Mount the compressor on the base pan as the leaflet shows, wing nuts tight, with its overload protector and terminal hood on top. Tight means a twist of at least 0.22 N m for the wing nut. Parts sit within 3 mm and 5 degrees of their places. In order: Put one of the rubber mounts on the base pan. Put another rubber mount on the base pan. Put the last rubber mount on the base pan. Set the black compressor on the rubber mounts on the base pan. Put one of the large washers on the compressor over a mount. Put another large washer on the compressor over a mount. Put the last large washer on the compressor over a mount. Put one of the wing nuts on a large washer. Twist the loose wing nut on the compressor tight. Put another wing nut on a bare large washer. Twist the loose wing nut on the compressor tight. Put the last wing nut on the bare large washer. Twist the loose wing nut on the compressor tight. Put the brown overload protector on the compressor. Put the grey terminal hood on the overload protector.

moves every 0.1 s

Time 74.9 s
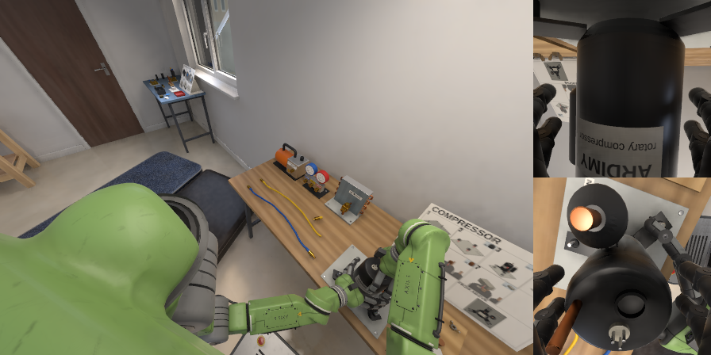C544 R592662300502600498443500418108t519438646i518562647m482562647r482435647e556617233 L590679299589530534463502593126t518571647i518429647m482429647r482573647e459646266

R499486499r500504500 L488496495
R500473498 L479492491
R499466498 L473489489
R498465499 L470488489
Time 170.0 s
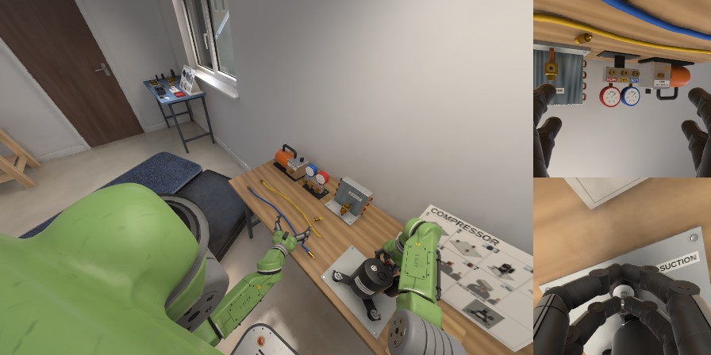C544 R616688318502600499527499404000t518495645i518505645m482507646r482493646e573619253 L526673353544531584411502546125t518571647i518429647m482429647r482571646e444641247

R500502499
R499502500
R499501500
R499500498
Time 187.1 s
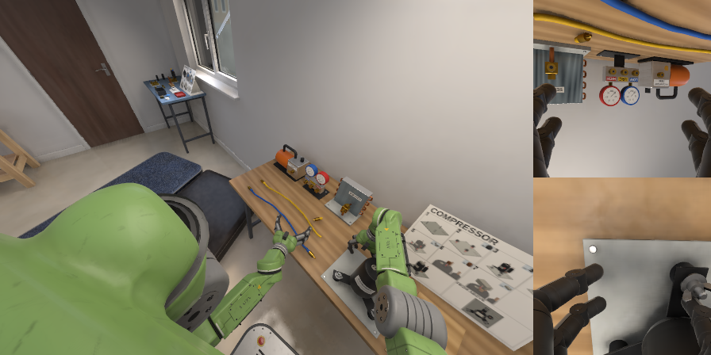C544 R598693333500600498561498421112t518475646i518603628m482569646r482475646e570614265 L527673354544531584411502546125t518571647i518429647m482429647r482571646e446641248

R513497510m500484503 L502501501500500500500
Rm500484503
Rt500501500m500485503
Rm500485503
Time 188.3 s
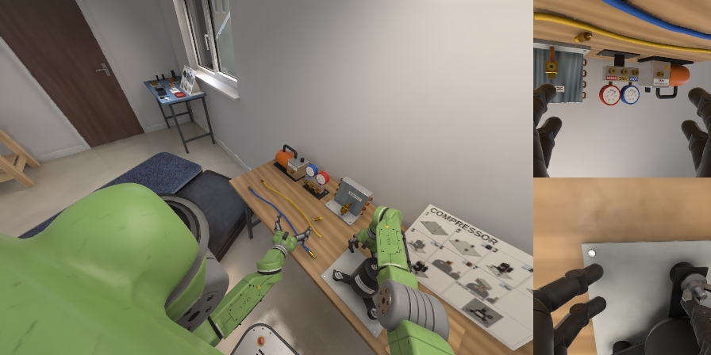C544 R599694334499600496558498419112t518475646i518603628m482569646r482475646e571612268 L527673354545530584411503546125t518571647i518429647m482429647r482571646e446641249

hold
R506497507
R499496502
R493495498
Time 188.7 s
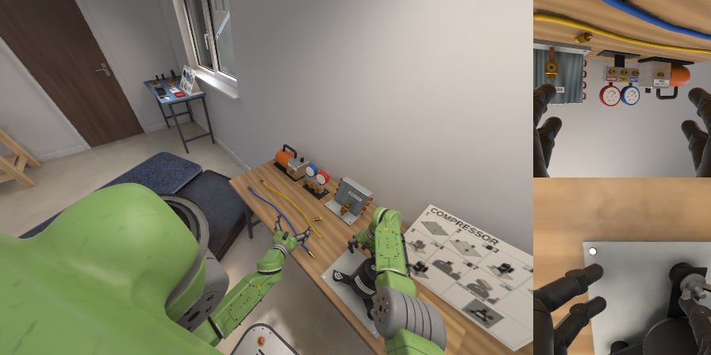C544 R597693332501600499561498421112t518475646i518603628m482566647r482475646e568615264 L526673354544531584411502546125t518571647i518429647m482429647r482571646e444641248

R490493495
R492487496
R496484497m500504499
R499487498m500510498
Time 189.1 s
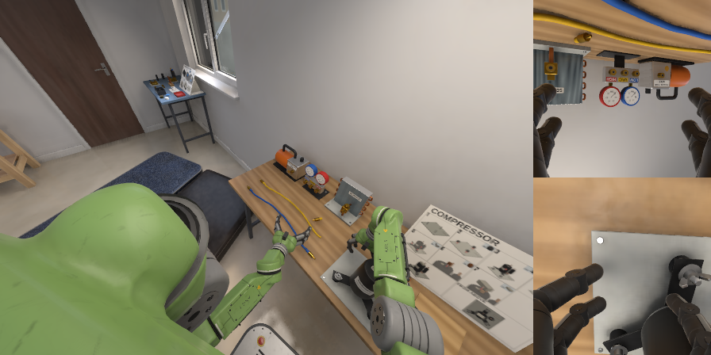C544 R595688330501600500565499424112t518475646i518603628m482556649r482475646e565616259 L526673353544531584411502546125t518571647i518429647m482429647r482571646e444641247

Rm500511498
hold
Rm500504499
hold
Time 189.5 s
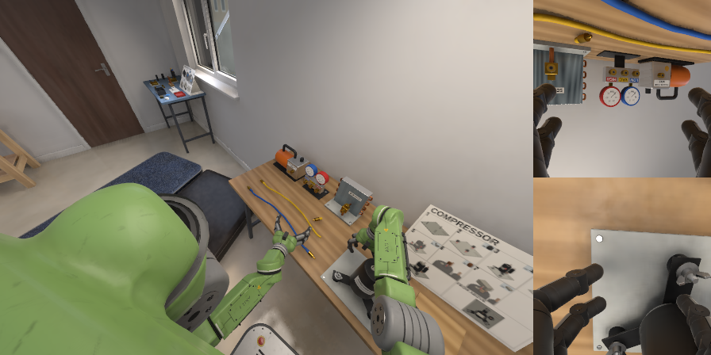C544 R595688330501600500565499424112t518475646i518603628m482565647r482475646e565616259 L526674353544531584411502546125t518571647i518429647m482429647r482571646e444641247

hold
hold
R499499498
hold
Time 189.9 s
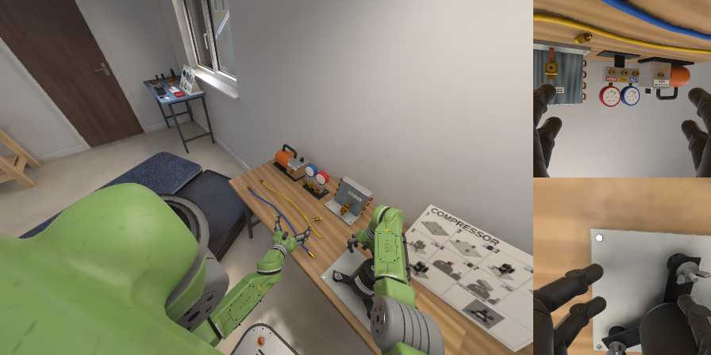C544 R595687330501600500565499424112t518475646i518603628m482566647r482475646e565616259 L526673353544531584411502546125t518571647i518429647m482429647r482571646e444641247

hold
hold
R504493496t500502500i500465518m500495499r500502500
R509487492500501500500i500459518m500489500
R518488483500503500500m500488500
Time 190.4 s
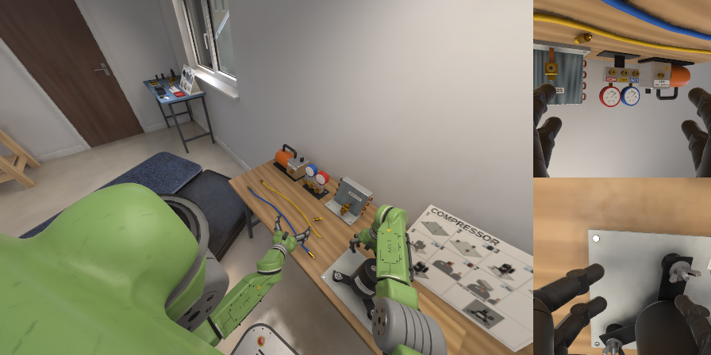C544 R597685329501600500564499424086t518477646i518578643m482560646r482477646e566616258 L526674353544531584411502546125t518571647i518429647m482429647r482571646e444641247

R528494474500505500500i500480504m500488500
R536498467500506500500i500485501m500488500
R540500462500506500500i500486500m500488500
R540502459499507500500i500488500m500488500
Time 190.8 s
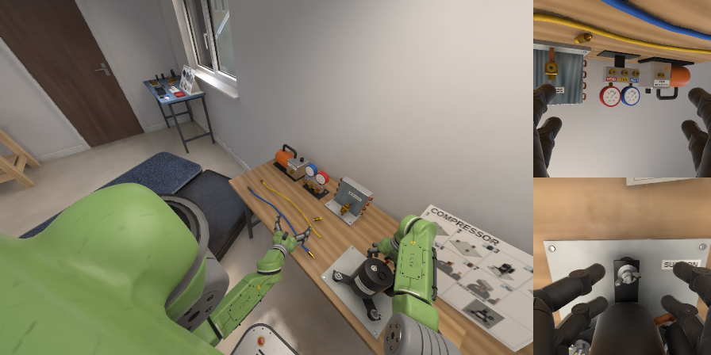C544 R611683316501600500558500419061t518477646i518554646m482546647r482477646e570618250 L526673353545531584411502546125t518571647i518429647m482429647r482571646e444641247

R537504457499507500500i500487500m500488500
R534505455500506500500i500487500m500488500
R532506453500506500500i500488500m500488500
R530506452499507499500i500488500m500488500
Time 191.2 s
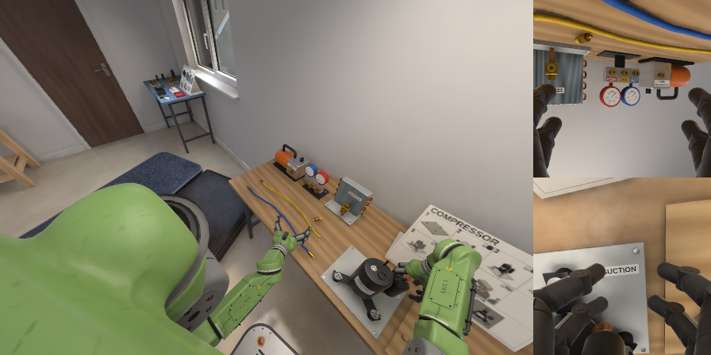C544 R627686297500600500550500413046t518477646i518539646m482532647r482477646e574621240 L526673353545531584411502546125t518571647i518429647m482429647r482571646e444641247

R526506453499507499500i500488500m500495500
R524506452499507500500i500488500m500495500
R522506451500506500500t500502500i500498500r500503500
R519506454500505499500t500509498i500491498m500487497r500513497
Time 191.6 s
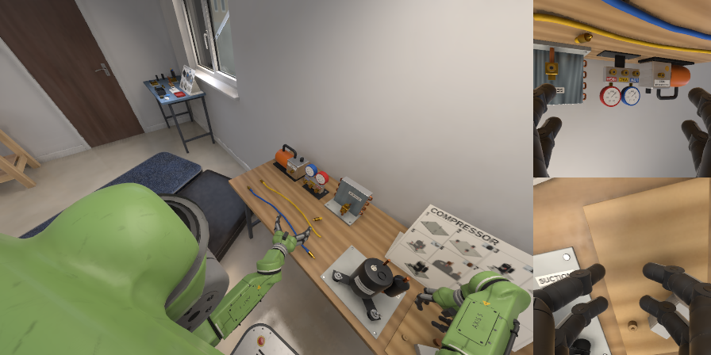C544 R638689276500600500541500409034t518477646i518527646m482525647r482478646e576623230 L526673353544531584411502546125t518571647i518429647m482429647r482571646e444641247

R516507460499505499500t500500501i500496500m500498500r500500501
R511509471499504500500t500498501r500497501
R506510482499502500500t500495501i500499501
R502506491
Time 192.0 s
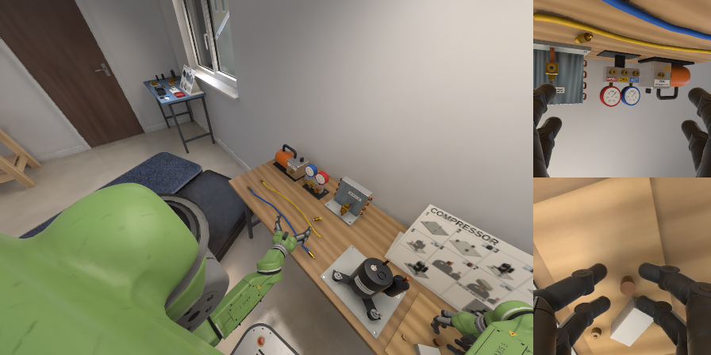C544 R643692264500600500536500407029t518479647i518523646m482521646r482480647e576625226 L526673353544531584411502546125t518571647i518429647m482429647r482571646e444641248

hold
Rr500499500
hold
hold
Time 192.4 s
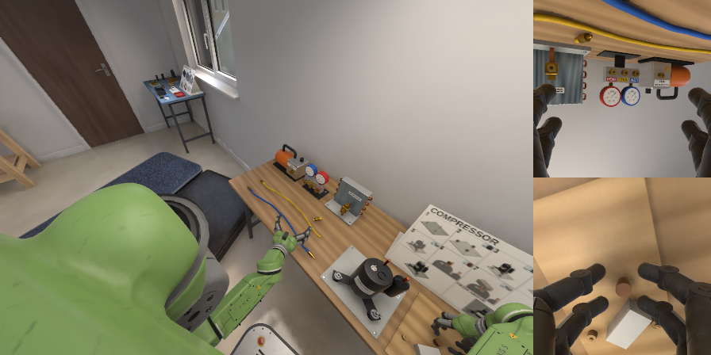C544 R644693263501600499535499406029t518477647i518523646m482522647r482478647e576625225 L526673353544531584411502546125t518571647i518429647m482429647r482571646e444641247

hold
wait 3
R499508500e501496501 Le500501500
R500517499
R500517499
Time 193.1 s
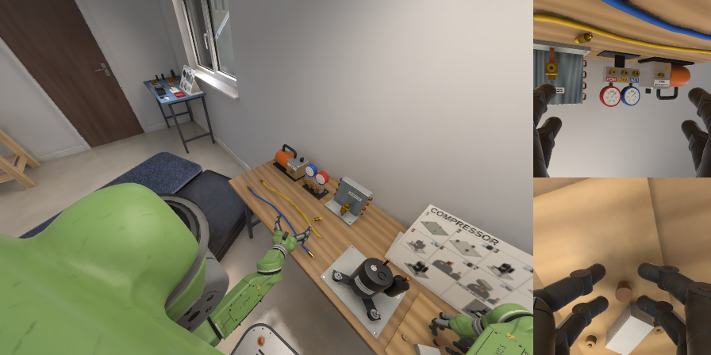C544 R644696263501600499535499407029t518477647i518523646m482522647r482478647e577625226 L526673353544531584411502546125t518571647i518429647m482429647r482571646e444641247

R500512500
R500506500501501499500
hold
hold
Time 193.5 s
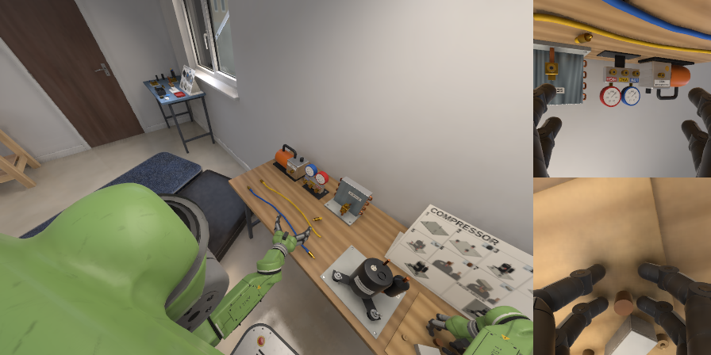C544 R644700263501600500535499406029t518477647i518523646m482522647r482478647e577626225 L526673353544531584411502546125t518571647i518429647m482429647r482571646e444641247

hold
Rt500503500i500498500m500497500r500503500
Rt500505500i500495500m500495500r500505500
Rt500505500r500505500
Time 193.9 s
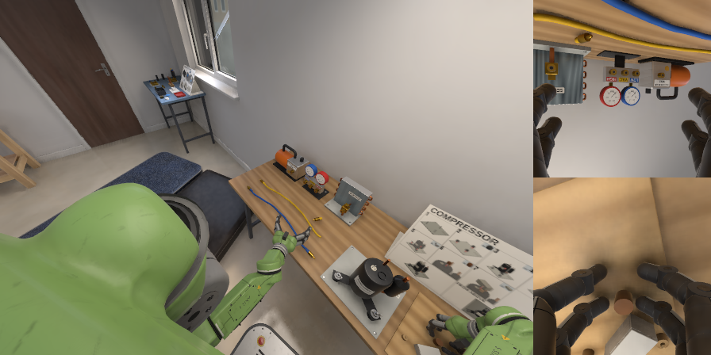C544 R644700263501600500535499406027t518479647i518522646m482521647r482479647e577626226 L526673353544531584411502546125t518571647i518429647m482429647r482571646e444641247

Rt500505500i500495500m500495500r500506500
Rt500505500i500495500m500495500r500506500
Rt500505500i500495500m500495500r500506500
Rt500505500i500495500m500500499r500501500
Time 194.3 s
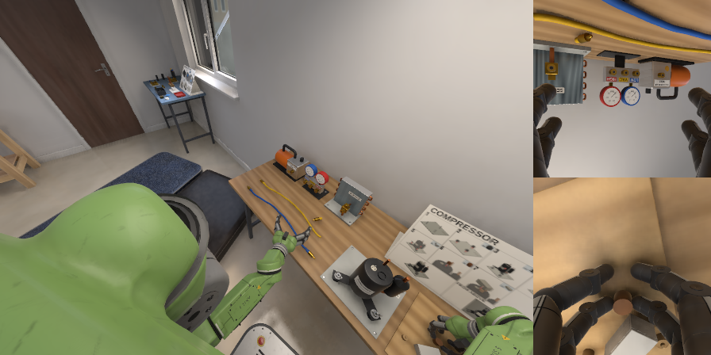C544 R644700263501600500535499406013t518486647i518515647m482517647r482484648e577626226 L526673353544531584411502546125t518571647i518429647m482429647r482571646e444641247

Rt500505500i500495500m500500499r500500499
Rt500505500i500495500
Rt500505500i500495500
Rt500505500i500495500
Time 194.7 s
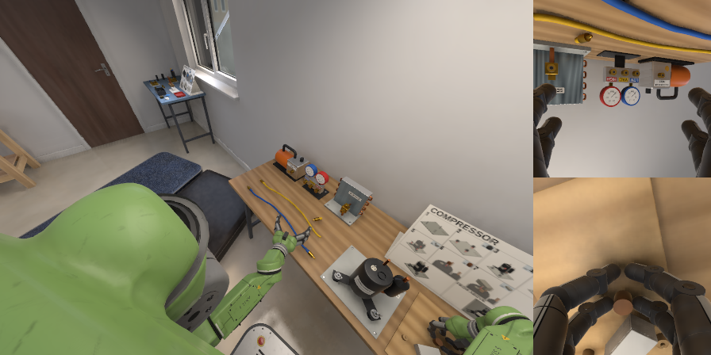C544 R644700263501600500535499406003t518492647i518510647m482518647r482483647e577626226 L526673353544531584411502546125t518571647i518429647m482429647r482571646e444641247

Ri500495500
Rt500502499i500497499m500497499r500504499
Ri500497498m500496499
R499498499t500503499i500496498m500495499r500506499
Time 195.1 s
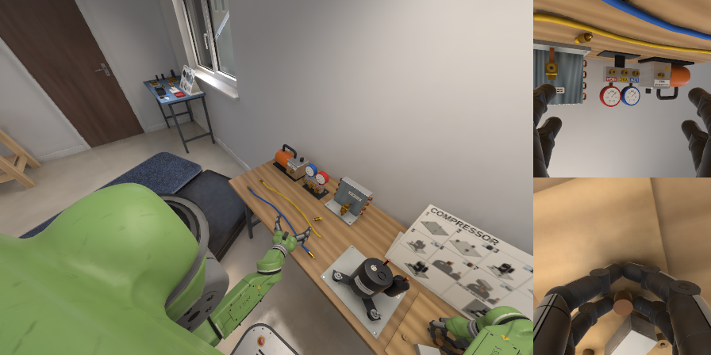C544 R644700263501600500535499406000t518494647i518508647m482517646r482484647e577626225 L526673353544531584411502546125t518571647i518429647m482429647r482571646e444641247

R497491499500501500500t500503499
R495481499500503500500
R491471499500507500500
R485463500499512500500
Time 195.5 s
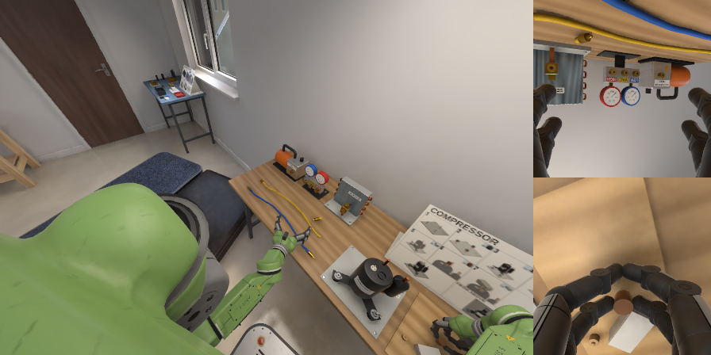C544 R643695262501600500531499405000t518495647i518508647m482517647r482485647e574625224 L526673353544531584411502546125t518571647i518429647m482429647r482571646e444641247

R478457501499518500500
R473454503500523501500
R469455507500527501500
R466458511499530501500
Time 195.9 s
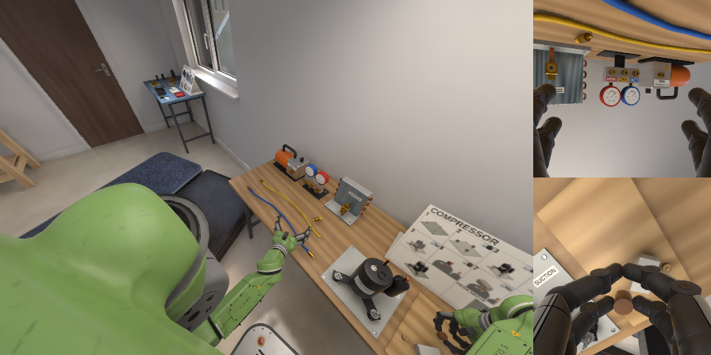C544 R632674264502600500498500400000t518495647i518508647m482517647r482485647e567622222 L526673353544531584411502546125t518571647i518429647m482429647r482571646e444641247

R463460515499533501500
R461461518500535501500
R457466522500537502500
R453470526500540502500
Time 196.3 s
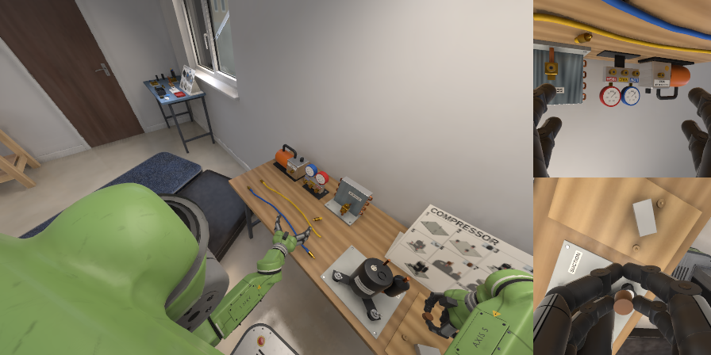C544 R616658272501600499449500414000t518495647i518508647m482517647r482485647e559618222 L526673353544531584411502546125t518571647i518429647m482429647r482571646e444641247

R453476529500541501500
R456482532500541501500
R463490533500538502500
R471496532500532502500
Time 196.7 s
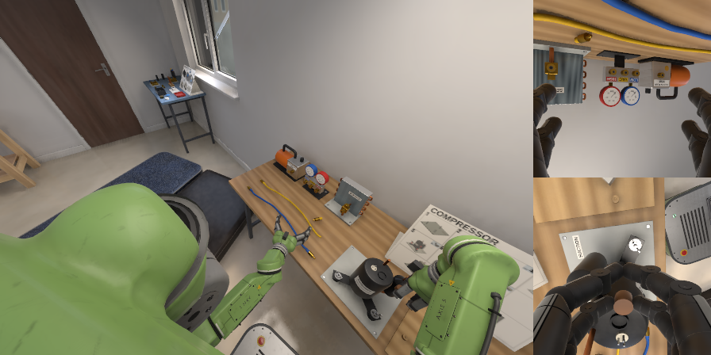C544 R600650283501600499413500451000t518495647i518508647m482517647r482485647e556615226 L526673354544531584411502546125t518571647i518429647m482429647r482571646e444641247

R481501527500523501500
R490504518500514501500
R495503509501507501500
R498500502501502500500
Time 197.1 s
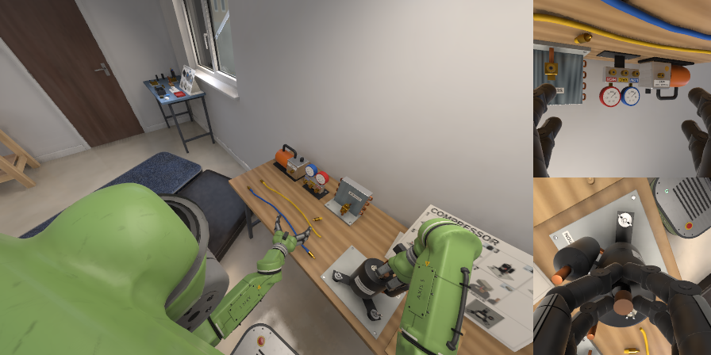C544 R593651293499600498402499480000t518495647i518508647m482517647r482485647e556615230 L526674353544531584411502546125t518571647i518429647m482429647r482571646e444641247

hold
hold
hold
R500500499
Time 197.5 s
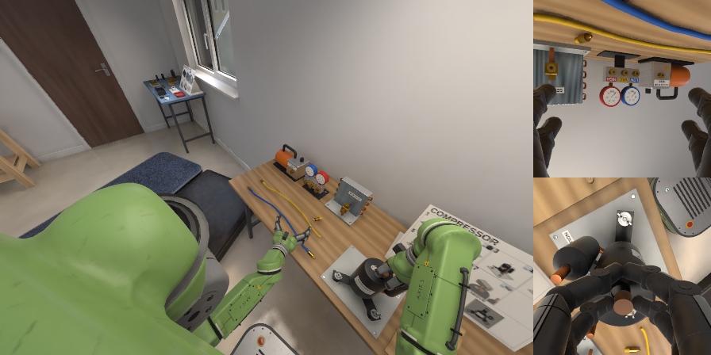C544 R592651293499600499402499480000t518495647i518508647m482517647r482485647e556615231 L526673353544531584411502546125t518571647i518429647m482429647r482571646e444641247

hold
R500501498
hold
hold
R500499499
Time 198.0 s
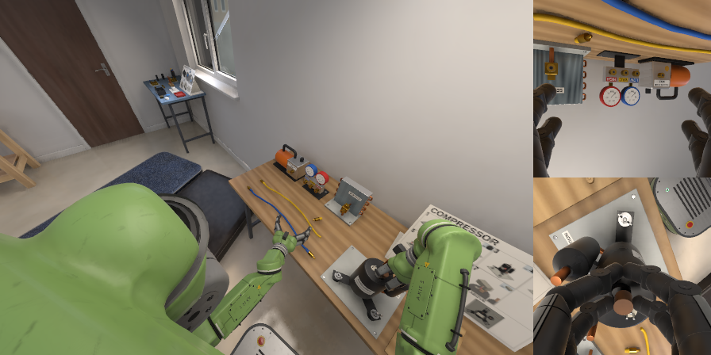C544 R593651293499600499402499480000t518495647i518508647m482517647r482485647e556616230 L526673353544531584411502546125t518571647i518429647m482429647r482571646e444641247

hold
R501500499
R502502499e500497500 Le500501500
R502503500e500498500
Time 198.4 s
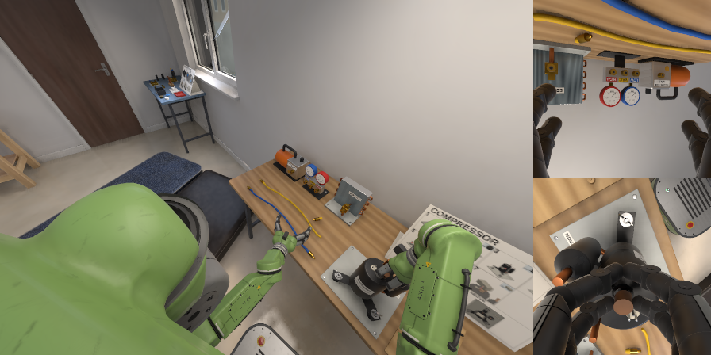C544 R593652293499600499402499480000t518495647i518508647m482517647r482485647e556615230 L526673353544531584411502546125t518571647i518429647m482429647r482571646e444641247

R500503501e500500501
R499502500
R498501499
R498501498e498497497 Le500501500
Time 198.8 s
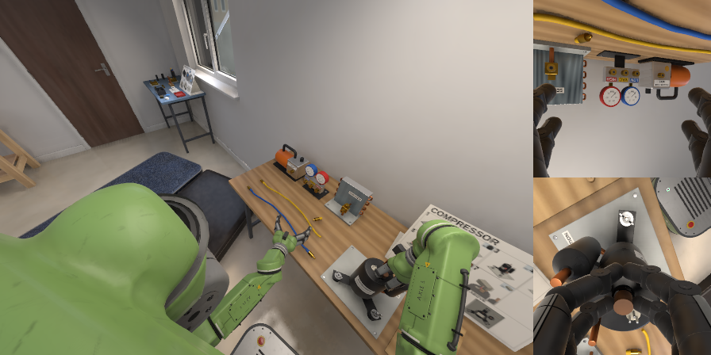C544 R593653293499600499402499480000t518495647i518508647m482517647r482485647e556615230 L526673353544531584411502546125t518571647i518429647m482429647r482571646e444641247

R500501497
R501500497
R502500499
R501501501
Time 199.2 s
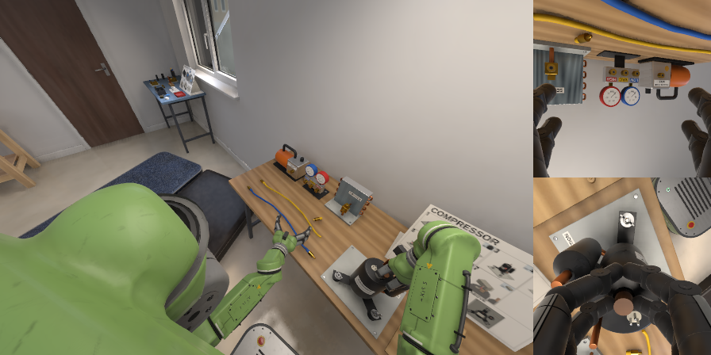C544 R594653293499600499402499480000t518495647i518508647m482517647r482485647e556614230 L526673353544531584411502546125t518571647i518429647m482429647r482571646e444641247

hold
hold
R499499498
hold
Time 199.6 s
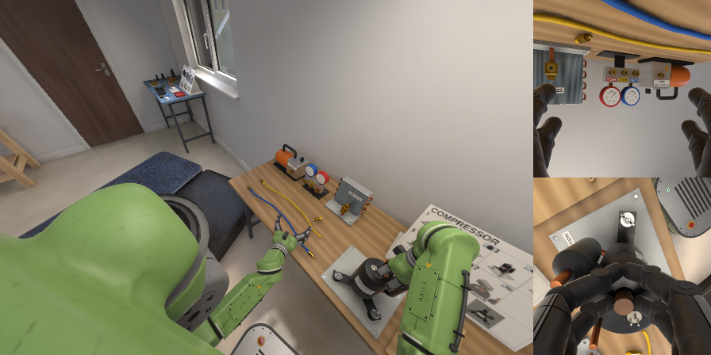C544 R594653293499600499402499480000t518495647i518508647m482517647r482485647e556615230 L526673353544531584411502546125t518571647i518429647m482429647r482571646e444641247

R500500498
R501501498
hold
hold
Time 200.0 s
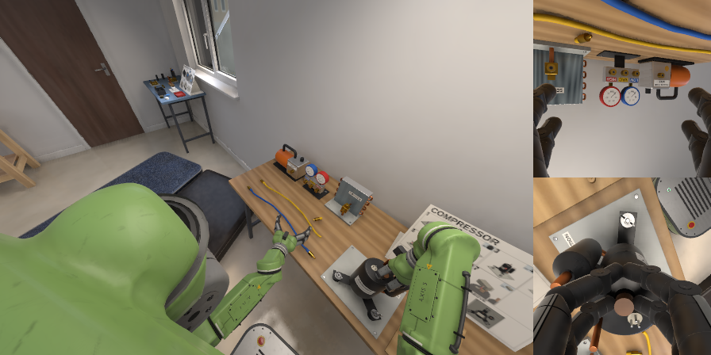C544 R594654293499600499402499480000t518495647i518508647m482517647r482485647e556615230 L526673353544531584411502546125t518571647i518429647m482429647r482571646e444641247

hold
Rt500501499i500498499m500496499r500503499
Rt500493500i500505500m500500499r500498499
Rt500485500i500513500m500504500r500493500
Rt500484500i500515500m500505500r500492500
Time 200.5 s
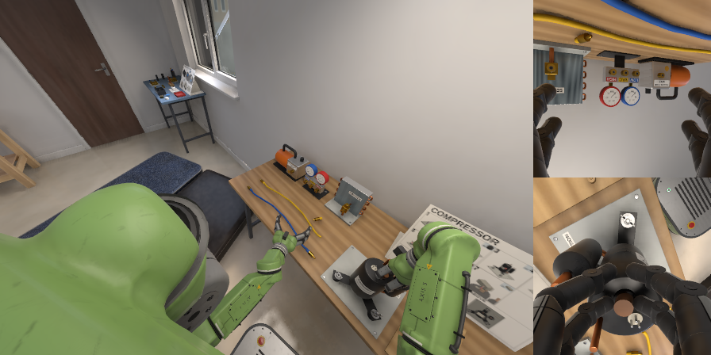C544 R594654293499600499402499480014t518485647i518514647m482519647r482482647e556615230 L526673353544531584411502546125t518571647i518429647m482429647r482571646e444641247

Rm500505500r500493500
Rt500495500
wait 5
R499499499
hold
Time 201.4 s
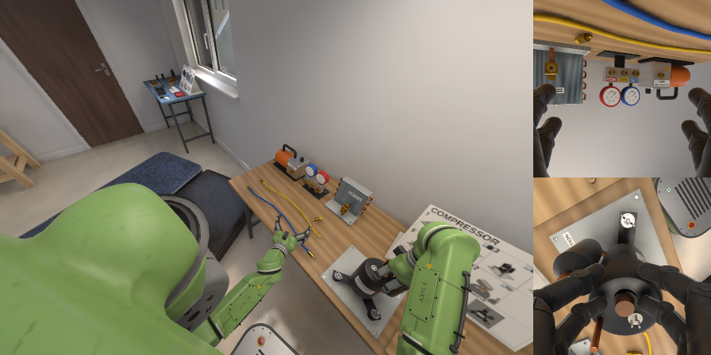C544 R594654293499600499402499480030t518477647i518523647m482523647r482476647e556615230 L526673353544531584411502546125t518571647i518429647m482429647r482571646e444641247

hold
R499489499t500497500i500503500m500502500r500498500
R500481496500499500500t500492500i500508500m500508500r500492500
R502485482500496500500t500492500i500508500
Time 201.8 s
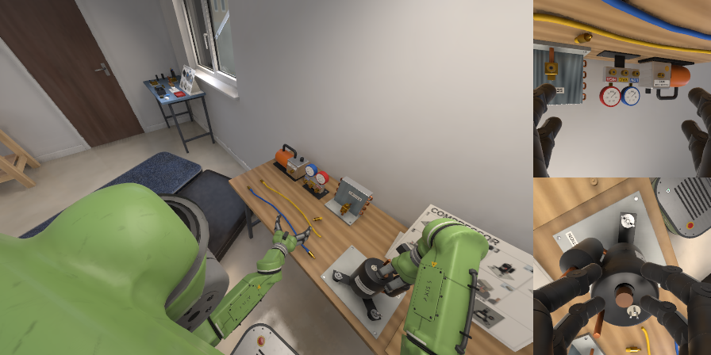C544 R594650292499600499402499480036t518474647i518526647m482526647r482474647e556612229 L526673353544531584411502546125t518571647i518429647m482429647r482571646e444641247

R505497467500492500500
R512513460500486500500e492511476 Le500499500
R519528459500481500500
R524535461499477500500
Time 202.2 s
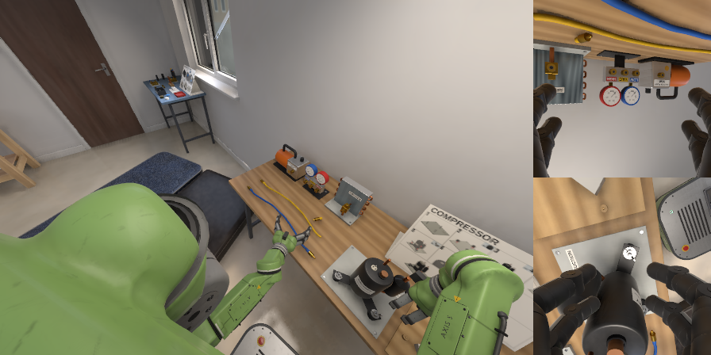C544 R601657276499600500410499457047t518468647i518531647m482531647r482469647e553616220 L526673354545531584411502546125t518571647i518429647m482429647r482571646e444641248

R526536464499474500500
R527537468499473500500
R529538471500472499500
R532539473500470499500
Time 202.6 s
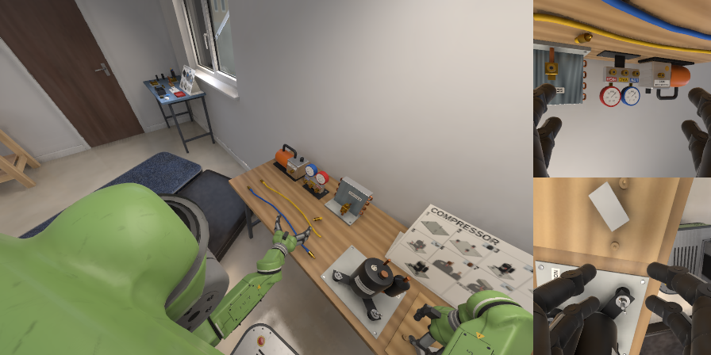C544 R611671264499600499431498428047t518468647i518532647m482531647r482469647e552621215 L526673353544531584411502546125t518571647i518429647m482429647r482571646e444641247

R534539475500469499500
R532537479500471499500
R528533484500474499500
R520525490500481498500
